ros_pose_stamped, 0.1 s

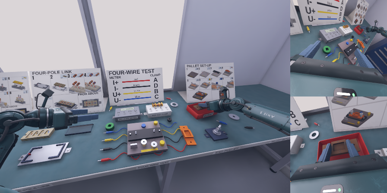R 728 -273 68, 75 38 -54, 46 -89 1, 47. L 415 312 165, 72 -56 -40, -48 -83 28, 110. Base. Camera 118 15 458, 85 14 -51, 17 -99 0
right_pose: {position: {x: 0.7282, y: -0.2733, z: 0.0682}, orientation: {x: -0.852, y: -0.211, z: -0.467, w: 0.110}}
right_gripper: {position: 0.0470}
left_pose: {position: {x: 0.4150, y: 0.3115, z: 0.1647}, orientation: {x: 0.826, y: -0.143, z: 0.482, w: 0.255}}
left_gripper: {position: 0.1100}
base: {forward: 0.0000, left: 0.0000, turn_left: 0.000}

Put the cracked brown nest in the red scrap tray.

right_pose: {position: {x: 0.7310, y: -0.2718, z: 0.0442}, orientation: {x: -0.851, y: -0.211, z: -0.468, w: 0.109}}
right_gripper: {position: 0.0379}
left_pose: {position: {x: 0.4149, y: 0.3114, z: 0.1648}, orientation: {x: 0.826, y: -0.143, z: 0.482, w: 0.255}}
base: {forward: -0.0003, left: 0.0000, turn_left: 0.000}
